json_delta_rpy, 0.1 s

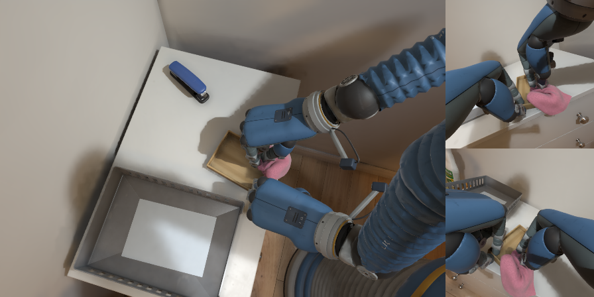R 617 226 37, -13 14 -98, 65 76 2, 0, tips 12 65 196, 32 79 199, 11 72 101, -19 69 90. L 538 251 31, 32 -4 -95, -72 -66 -21, 0, tips 27 -62 198, 30 -87 200, 11 -72 102, -19 -69 90. Camera 469 417 817, 27 -15 -95, -49 -87 0

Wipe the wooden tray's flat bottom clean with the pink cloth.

{"right": {"position": {"x": 5.1, "y": 6.6, "z": -0.1}}, "left": {"position": {"x": 0.0, "y": -0.4, "z": 0.1}}}
